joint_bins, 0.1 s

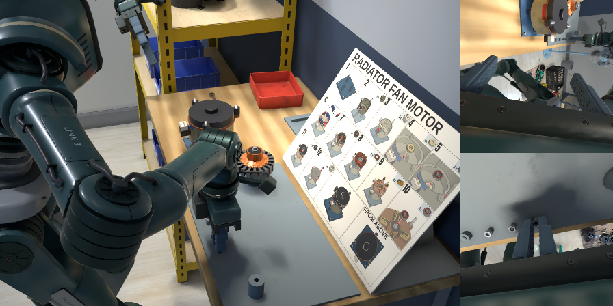R joints 73 78 -96 128 -108 75 -126, 320 -308 33, 0 0 -100, -1 -100 0, 9. L joints 128 113 -131 134 -59 64 -172, 289 247 178, 19 -79 -59, -24 -62 75, 110. Torso joints 429. Base. Camera 139 -965 711, 24 78 -57, 96 -29 1

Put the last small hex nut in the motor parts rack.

128 127 128 127 129 128 127 16 128 128 128 128 128 128 128 255 128 128 128 128
